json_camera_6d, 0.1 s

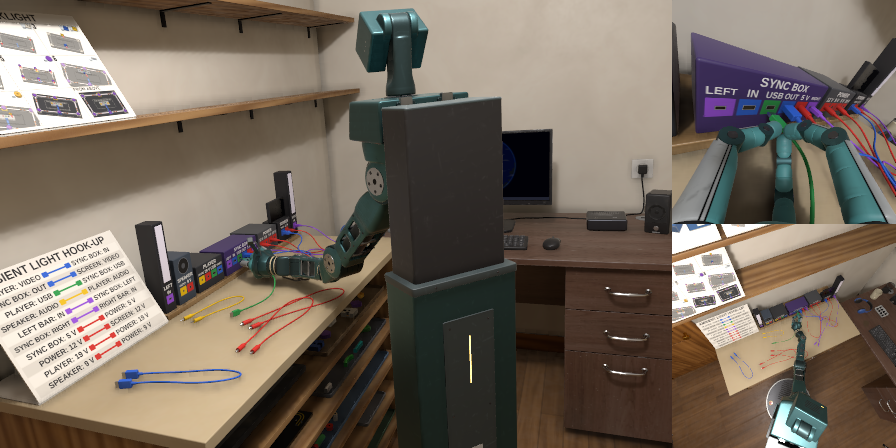R -285 122 1886, -48 -5 87, 87 -7 48, 2, tips 0 -12 151, 7 4 148, -7 4 148. Base. Camera 1426, -9 -96 -25
{"arm": {"position": [-0.285, 0.122, 1.886], "rotation": [-0.038, -0.996, -0.083, 0.875, -0.074, 0.479], "gripper": 0.002, "thumb": [0.000, -0.012, 0.151], "index": [0.007, 0.004, 0.148], "middle": [-0.007, 0.004, 0.148]}, "base": [0.000, 0.000, 0.000]}

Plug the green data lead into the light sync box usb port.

{"arm": {"position": [-0.280, 0.122, 1.884], "rotation": [-0.038, -0.996, -0.085, 0.874, -0.074, 0.479], "gripper": 0.000, "thumb": [0.000, -0.005, 0.148], "index": [-0.008, -0.004, 0.138], "middle": [0.008, -0.004, 0.138]}, "base": [0.000, 0.000, 0.000]}
